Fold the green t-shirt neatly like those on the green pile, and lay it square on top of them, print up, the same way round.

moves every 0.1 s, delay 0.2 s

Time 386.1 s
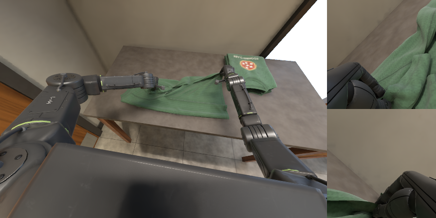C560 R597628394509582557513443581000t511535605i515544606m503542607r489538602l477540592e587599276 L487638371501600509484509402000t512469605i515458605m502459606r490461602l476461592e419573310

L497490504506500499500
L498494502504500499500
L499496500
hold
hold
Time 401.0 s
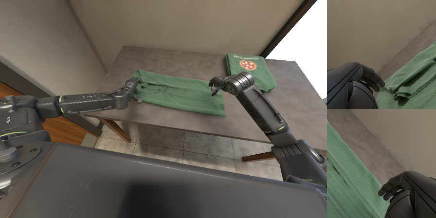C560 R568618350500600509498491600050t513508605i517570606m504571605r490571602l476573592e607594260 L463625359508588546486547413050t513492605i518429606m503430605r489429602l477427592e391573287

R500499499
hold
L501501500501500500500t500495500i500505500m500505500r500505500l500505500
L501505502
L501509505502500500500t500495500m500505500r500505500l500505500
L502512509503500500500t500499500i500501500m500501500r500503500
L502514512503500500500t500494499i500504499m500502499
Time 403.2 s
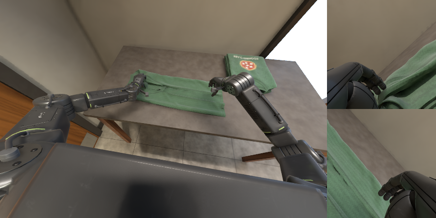C560 R568619350500600509498491600050t513508605i517570606m504571605r490571602l476573592e607594259 L467638383509584554487555417036t513485604i518436606m503437605r489435602l477434592e405583297

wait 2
Lt500495500i500506500m500504500r500506500l500505500
hold
Li500506500m500504500r500506500l500505500
Lt500496500i500506500m500504500r500506500l500505500
Lt500496500i500506500m500504500r500506500l500505500
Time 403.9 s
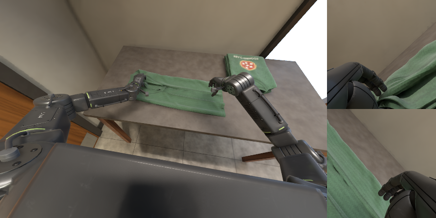C560 R568618350500600509498491600050t513508605i517570606m504571605r490571602l476573592e607594259 L467637384509584554487555417028t513481604i518441606m503440605r489441602l477438592e406583297

Lt500496500i500506500m500504500r500506500l500505500
Lt500496500i500506500m500504500r500506500l500505500
Lt500496500i500506500m500504500r500506500l500505500
Lt500495500i500507499m500504500r500506500l500505500
Lt500495500i500507499m500505500r500506500l500505500
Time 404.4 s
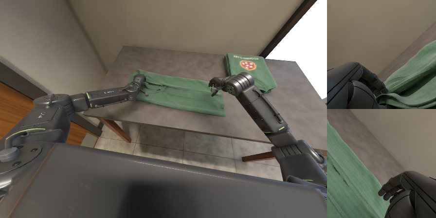C560 R568618350500600509498491600050t513508605i517570606m504571605r490571602l476573592e607594259 L467637384509584554487555417015t513476605i518450606m503446605r489450603l477446592e406583297

Lt500495500i500506499m500505500r501506500l500505500
Lt500495500i500505499m500505500r501506499l500506500
Lt500494500i500505499m500505500r500505499l500506500
Lt500493500m500505500l500506500
Lt500492499m500505500l501505500
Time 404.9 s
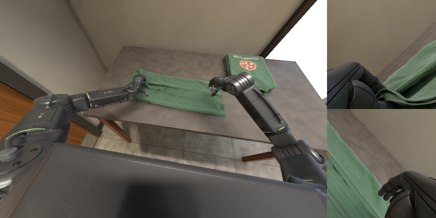C560 R568618350500600509498491600050t513508605i517570606m504571605r490571602l476573592e607594259 L467637384509584554487555417003t513471605i518457606m503453605r490459602l476454592e406583297

Lt499495499m500506500
Lt500492498i499504499m500503499
Lt500485496i499507497m500503498
Lt501478493i498511496m501504497
Lt502474490i498513495m501506497
hold
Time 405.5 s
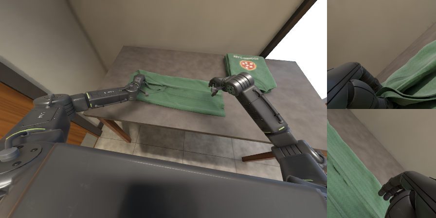C560 R568618350500600509498491600050t513508605i517570606m504571605r490571602l476573592e607594259 L467637384509584554487555417000t513470606i518457606m503457606r489461602l477460592e406583297

hold
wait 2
L499495498
L498490497
L497486496e493491501
L496484495501500500500e492490500
